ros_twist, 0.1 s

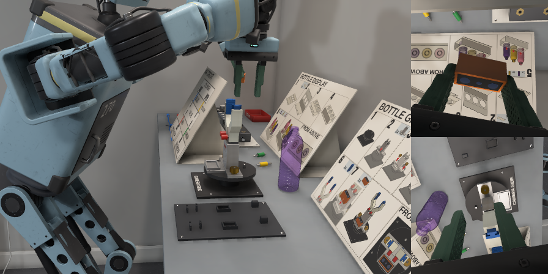R 498 -218 284, -2 8 -100, -98 -21 0, 36. L 484 238 270, 44 -3 -90, 8 100 0, 55. Base. Camera 474 -1100 425, -8 96 -28, 100 9 3

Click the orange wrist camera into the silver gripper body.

right_twist: {linear: {x: 0.000, y: 0.000, z: 0.000}, angular: {x: 0.00, y: 0.00, z: 0.00}}
right_gripper: {position: 0.036}
left_twist: {linear: {x: 0.000, y: 0.000, z: 0.000}, angular: {x: 0.00, y: 0.00, z: 0.00}}
left_gripper: {position: 0.045}
cmd_vel: {linear: {x: 0.006, y: -0.024}, angular: {z: 0.00}}
